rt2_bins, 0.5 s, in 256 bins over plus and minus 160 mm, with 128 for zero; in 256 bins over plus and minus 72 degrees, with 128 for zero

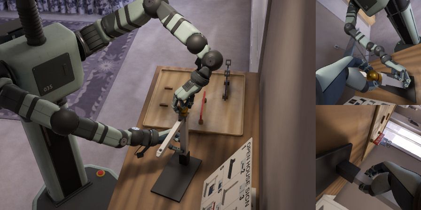R 503 278 835, 84 34 -42, -37 93 0, 19, tips 12 23 105, 20 54 106, 4 54 106, -9 36 47. L 509 277 1042, 0 -1 -100, 30 95 -1, 29, tips 13 -18 105, 20 -59 105, 5 -60 106, -8 -34 48. Base. Camera 1237 -424 1918, -59 48 -65, 66 75 -5

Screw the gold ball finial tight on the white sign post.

0 128 128 128 128 128 128 243 128 128 128 128 128 128 128 128 128 128 128 128 128 128 128 129 129 232 131 127 132 128 128 124 128 128 125 128 128 129 132 128 128 128
